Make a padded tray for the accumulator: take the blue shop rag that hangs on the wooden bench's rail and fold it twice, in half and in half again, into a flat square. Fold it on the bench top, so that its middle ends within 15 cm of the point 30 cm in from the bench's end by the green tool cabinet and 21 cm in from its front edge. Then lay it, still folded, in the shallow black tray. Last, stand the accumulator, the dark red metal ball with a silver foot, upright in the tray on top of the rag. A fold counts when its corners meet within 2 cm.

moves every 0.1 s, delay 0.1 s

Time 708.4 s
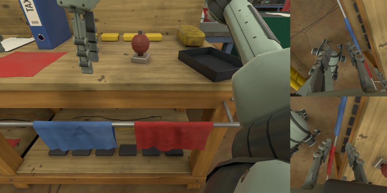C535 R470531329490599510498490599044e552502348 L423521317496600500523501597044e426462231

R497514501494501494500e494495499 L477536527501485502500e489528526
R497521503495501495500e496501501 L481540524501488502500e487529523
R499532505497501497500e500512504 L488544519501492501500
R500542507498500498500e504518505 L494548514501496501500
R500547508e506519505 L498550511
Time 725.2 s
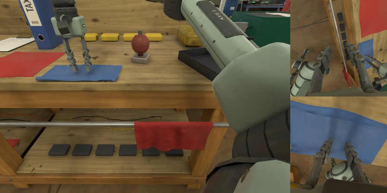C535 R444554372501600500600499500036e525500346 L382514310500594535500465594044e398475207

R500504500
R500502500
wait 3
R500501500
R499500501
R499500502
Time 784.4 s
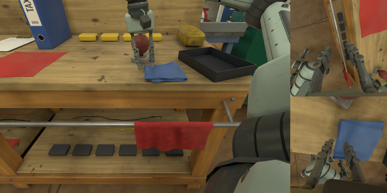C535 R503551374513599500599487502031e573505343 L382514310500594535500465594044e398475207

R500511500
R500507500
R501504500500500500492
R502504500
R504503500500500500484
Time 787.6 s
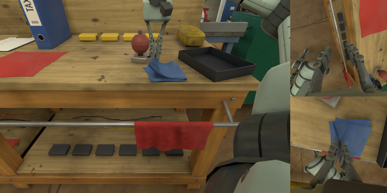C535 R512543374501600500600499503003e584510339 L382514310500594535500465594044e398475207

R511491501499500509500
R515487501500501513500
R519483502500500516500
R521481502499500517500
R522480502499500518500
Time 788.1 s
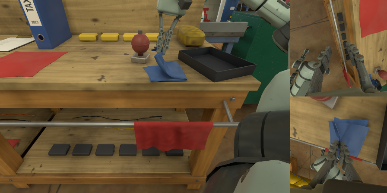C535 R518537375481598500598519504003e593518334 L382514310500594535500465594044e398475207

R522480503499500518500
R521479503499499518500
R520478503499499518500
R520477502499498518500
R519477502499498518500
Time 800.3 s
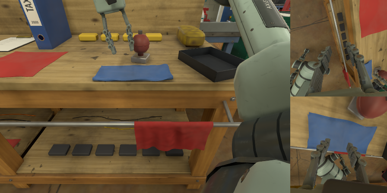C535 R485537376516599501599484503058e553494344 L382514310500594535500465594044e398475207

R551505505499501509500e556527490
R551504504499501509500
R550504504500502509500
R545504504500501508500
R539504504499500506500
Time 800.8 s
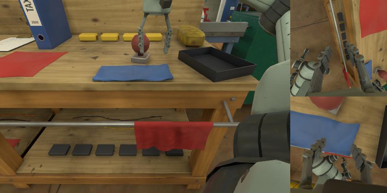C535 R513539378496600501600504501071e584510338 L382514310500594535500465594044e398475207

R528503503499501504500
R517502502499501502500
R507500501
R502500501
hold
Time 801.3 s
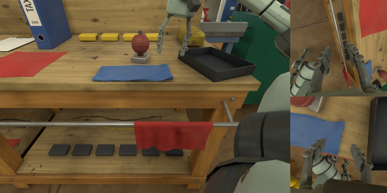C535 R526540379488599500599512500071e594520334 L382514310500594535500465594044e398475207

hold
R498502495500500500460
R495504488500500501500
R491506479500500502500
R488509472500500503500
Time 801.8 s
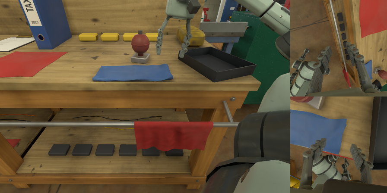C535 R525541377488599500599512500071e594521334 L382514310500594535500465594044e398475207

R488513470500500503500
R489515474499500503500
R493514482
R497512490
R499509496
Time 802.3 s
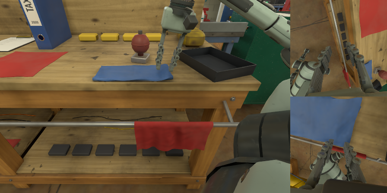C535 R520548363483599500599517500031e598527331 L382514310500594535500465594044e398475207

R500506498
R500506497
R500506494
R500506493
R500506494
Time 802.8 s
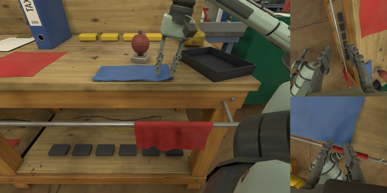C535 R520552361483599500599517500031e600529329 L382514310500594535500465594044e398475207

R500506495
R500505495
R500503496
hold
R500500499
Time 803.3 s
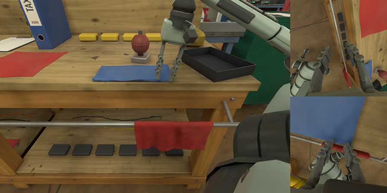C535 R520554358483599500599517500031e601531328 L382514310500594535500465594044e398475207

R500499499
R501497500
R501495501
R500491502
R501488504
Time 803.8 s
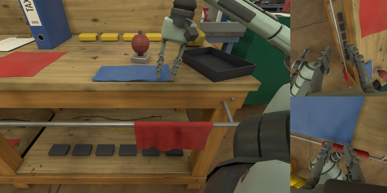C535 R520553358483599500599517500031e601530328 L382514310500594535500465594044e398475207

R505487512
R508488521
R510491527
R511494529
R509497523501500500500
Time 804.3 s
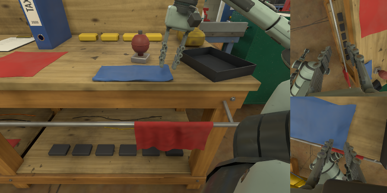C535 R523547366483599499599517500031e599527330 L382514310500594535500465594044e398475207

R506499514
R503499506
hold
hold
hold
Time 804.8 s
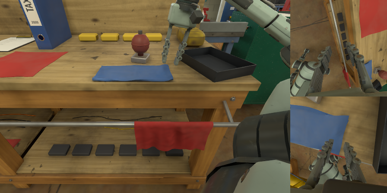C535 R526546373483599500599517500031e598526331 L382514310500594535500465594044e398475207

R499503501500500499506
R499506502500500497500
R499510503500500495500
R498513504500500494500
R498515503500500496500
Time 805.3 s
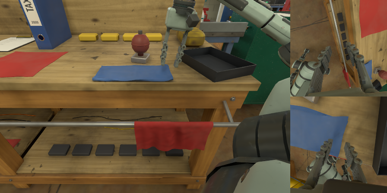C535 R525549374488599500599512500037e597525332 L382514310500594535500465594044e398475207

R499515502500500497500
R500513501
R500510500
R500507500
R499504500500500500493
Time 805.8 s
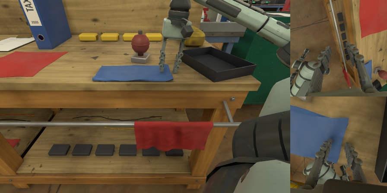C535 R525556375492600500600508500037e596525332 L382514310500594535500465594044e398475207

R498505500
R496504500500500500485
R495504500
R494504500500500501482
R494503500
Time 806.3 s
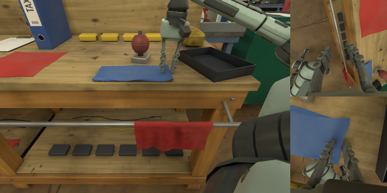C535 R524556375494600500600506500023e596525333 L382514310500594535500465594044e398475207

R494503501500500501491
R495502501
R496502500500500501495
R496501500
R497501500
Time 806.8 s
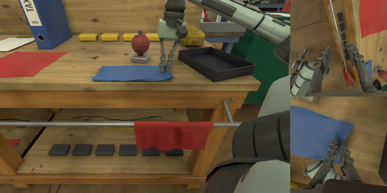C535 R521556375492600500600508501005e595524334 L382514310500594535500465594044e398475207

R498501500
hold
R499500500500500500490
R500499500
R500498500
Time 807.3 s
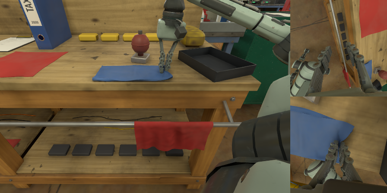C535 R520556375492600500600508501002e594523334 L382514310500594535500465594044e398475207

R500495500
R502491500500500503500
R505488501500500505500
R508486501500500508500
R510484501500500512500
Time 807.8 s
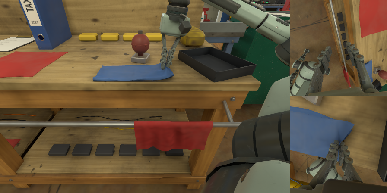C535 R522552375487599500599513501002e595524333 L382514310500594535500465594044e398475207

R511485502500500513500
R511487502500500512500
R507491501499500508500
R504495501500500505500
R502498500500500502500
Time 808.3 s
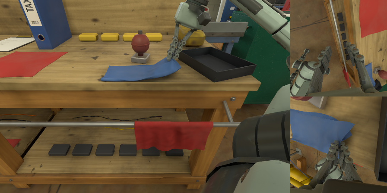C535 R527545376467594500594533500002e601531328 L382514310500594535500465594044e398475207

hold
hold
hold
hold
hold
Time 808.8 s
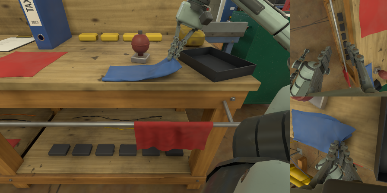C535 R527545376466594500594534500002e602531327 L382514310500594535500465594044e398475207

hold
hold
R501502500
R502504500500500499500
R504508499500500497500
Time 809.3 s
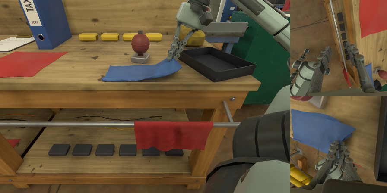C535 R528545376467594500594533500002e602531327 L382514310500594535500465594044e398475207

R505512498500500495500
R506514498500500494500
R507514498500500493500
R506513497500500493500
R504510498500500493500
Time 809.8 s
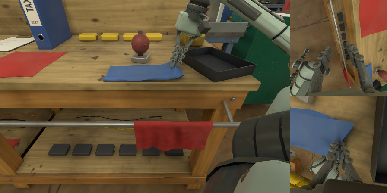C535 R530551375475597500597525500002e603532326 L382514310500594535500465594044e398475207

R502506498500500495500
R501504499500500497517
hold
hold
hold
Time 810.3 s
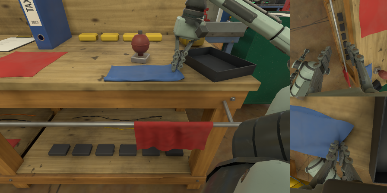C535 R532555375483599500599517501005e602531327 L382514310500594535500465594044e398475207

hold
hold
R500500500500500500516
R501497500
R501494500
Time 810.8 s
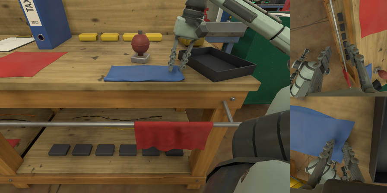C535 R532555375483599500599517500030e602531327 L382514310500594535500465594044e398475207

R501487501
R502481501500500499516
R503478501500500498500
R502478502500500498500
R501483502500500498500
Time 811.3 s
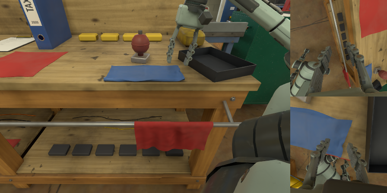C535 R533546375485599500599515500051e600529329 L382514310500594535500465594044e398475207

R501490501
R501496500
hold
hold
R500504501500500498500
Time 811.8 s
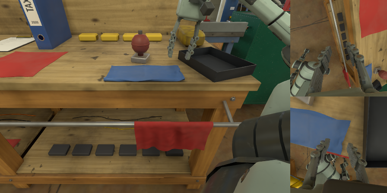C535 R533542375486599500599514500051e598526330 L382514310500594535500465594044e398475207

R500509500500500497500
R500517500500500496500
R501523500500500494500
R501523500500500494500
R500521500500500496500
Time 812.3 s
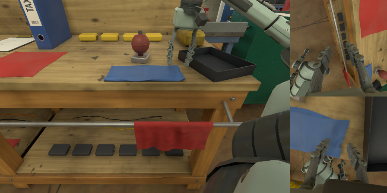C535 R533550375494600500600506500051e598527330 L382514310500594535500465594044e398475207

R500515500
R501511500
R500507500
R500504500500500500494
R498502500
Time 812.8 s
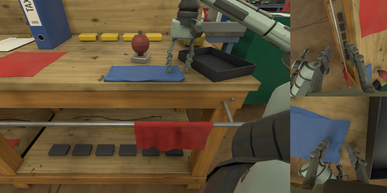C535 R534556376496600500600504500051e599528330 L382514310500594535500465594044e398475207

R497502500500500501488
R496502500
R496502500500500501484
R496502500500500502500
R496502500500500502493
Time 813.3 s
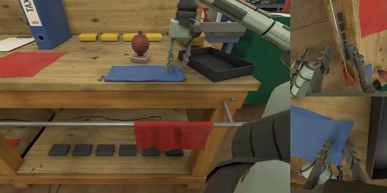C535 R532556376496600500600504501034e599528330 L382514310500594535500465594044e398475207

R496503500500500502500
R496503500500500502492
R496503500500500503500
R496502501499500503493
R496502501499500504500
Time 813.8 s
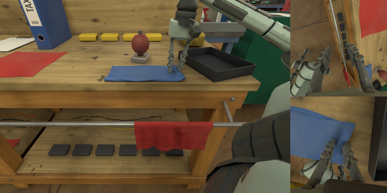C535 R531556376493600500600507501021e599528330 L382514310500594535500465594044e398475207

R496502500500500505494
R496502500501500505500
R496502500500500503494
R496502500500500501495
R497501500
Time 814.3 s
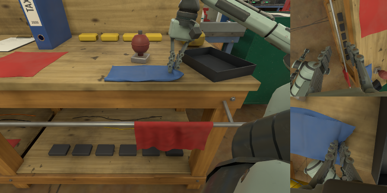C535 R529556376487599500599513501004e600529329 L382514310500594535500465594044e398475207

R498500500
hold
R499499500500500501500
R500496500500500503500
R500490501500500505500
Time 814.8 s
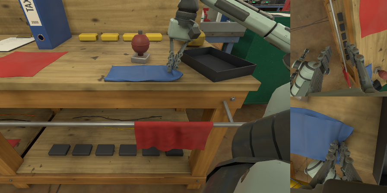C535 R528556375486599500599514501003e600529329 L382514310500594535500465594044e398475207

R500484501500500508500
R500481501500500510500
R500481501500500511500
R499485501500500509500
R499491500500500506500e501506499 Le500500500
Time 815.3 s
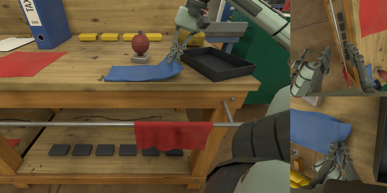C535 R528547376469595500595531501003e602530327 L382514310500594535500465594044e398475207

R500496500
hold
hold
hold
hold
R503498501500500502500
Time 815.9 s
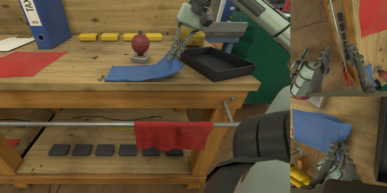C535 R528546376466594500594534501003e602532327 L382514310500594535500465594044e398475207

R508496501500500504500
R516493502500499508500
R522491503499498512500
R527489504499498514500
R530488504500498514500
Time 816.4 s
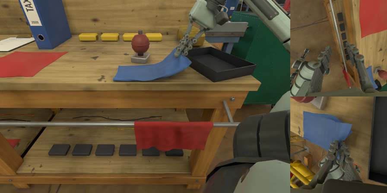C535 R536542377453588498588548502003e605537323 L382514310500594535500465594044e398475207

R531487503500498512500
R530488503500499510500
R526490503500499508500
R521492503499499506500
R515494502499499503500
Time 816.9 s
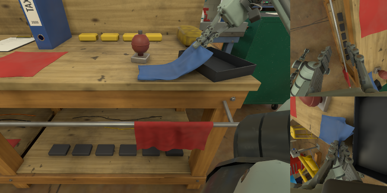C535 R552535379435576497576565504003e609543318 L382514310500594535500465594044e398475207

R509496501500500502500e503496497
hold
R501500500
hold
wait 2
R497499500500500499500
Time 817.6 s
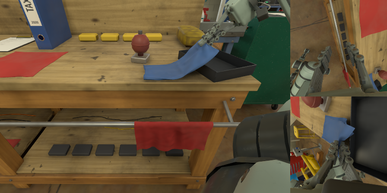C535 R555534379433574496574567504003e609542317 L382514310500594535500465594044e398475207

R492497500500500498500
R484494499500500496500
R477492499500500493500
R471492498501500489500
R468494498501501487500
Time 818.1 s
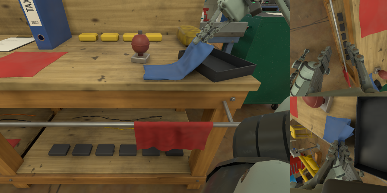C535 R548532379438579496579562504003e608539320 L382514310500594535500465594044e397475207

R468498498501501485500
R471502498500501483500
R475505498500501482500
R478506499501501481500
R481508499501501482500
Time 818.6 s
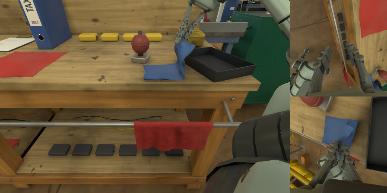C535 R532532378465594498594535503003e599527330 L382514310500594535500465594044e398475207

R482509499500501482500e480476513
R484510499500500482500e479468511
R485508499501500482500e479469509
R486510499501501482500e476471509
R486513499500501482500e474471508
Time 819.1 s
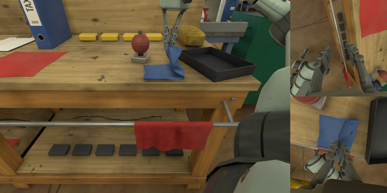C535 R523536377496600500600504503003e588512337 L382514310500594535500465594044e398475207

R487513499500501482500e470472508
R487513499500501482500e467474508
R488512499501500484500e468479507
R490510499501500486500e471483505
R493507500500500490500e478488503
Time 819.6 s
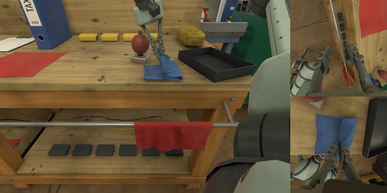C535 R516543377532595500595468501003e571498341 L382514310500594535500465594044e398475207

R496504500500500495500e487494502
R499502500500500498500e495497500
hold
hold
R500500500
